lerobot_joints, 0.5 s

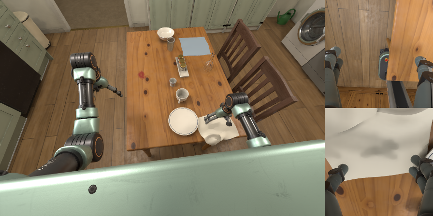R joints -5 25 95 26 -86 -90, 399 -371 801, 4 2 -100, -4 100 2, 111, tips 0 -65 145, 12 64 146, -12 63 146. L joints 27 0 86 0 -113 90, 544 237 950, 0 0 -100, 0 -100 0, 126, tips 0 75 145, 12 -74 147, -12 -74 147. Torso joints 813. Camera 117 -9 1555, 47 -6 -88, -12 -99 0
{"right_j1.pos": -5.4, "right_j2.pos": 25.1, "right_j3.pos": 94.6, "right_j4.pos": 26.1, "right_j5.pos": -86.4, "right_j6.pos": -90.1, "right_grip.pos": 88, "right_thumb_x.pos": 0.0, "right_thumb_y.pos": -64.7, "right_thumb_z.pos": 145.3, "right_index_x.pos": 11.5, "right_index_y.pos": 63.6, "right_index_z.pos": 146.3, "right_middle_x.pos": -11.5, "right_middle_y.pos": 63.2, "right_middle_z.pos": 146.4, "left_j1.pos": 26.6, "left_j2.pos": 0.0, "left_j3.pos": 86.5, "left_j4.pos": -0.1, "left_j5.pos": -113.1, "left_j6.pos": 90.0, "left_grip.pos": 100, "left_thumb_x.pos": 0.0, "left_thumb_y.pos": 75.2, "left_thumb_z.pos": 145.4, "left_index_x.pos": 11.5, "left_index_y.pos": -74.1, "left_index_z.pos": 146.5, "left_middle_x.pos": -11.5, "left_middle_y.pos": -74.1, "left_middle_z.pos": 146.5, "t1.pos": 812.5}

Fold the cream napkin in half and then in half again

{"right_j1.pos": -1.7, "right_j2.pos": 22.7, "right_j3.pos": 89.1, "right_j4.pos": 23.4, "right_j5.pos": -87.1, "right_j6.pos": -101.5, "right_grip.pos": 91, "right_thumb_x.pos": 0.0, "right_thumb_y.pos": -66.7, "right_thumb_z.pos": 145.3, "right_index_x.pos": 11.5, "right_index_y.pos": 64.7, "right_index_z.pos": 146.1, "right_middle_x.pos": -11.5, "right_middle_y.pos": 65.8, "right_middle_z.pos": 146.6, "left_j1.pos": 26.6, "left_j2.pos": 0.0, "left_j3.pos": 86.6, "left_j4.pos": -0.1, "left_j5.pos": -113.2, "left_j6.pos": 90.0, "left_grip.pos": 100, "left_thumb_x.pos": 0.0, "left_thumb_y.pos": 75.2, "left_thumb_z.pos": 145.4, "left_index_x.pos": 11.5, "left_index_y.pos": -74.1, "left_index_z.pos": 146.5, "left_middle_x.pos": -11.5, "left_middle_y.pos": -74.1, "left_middle_z.pos": 146.5, "t1.pos": 812.5}
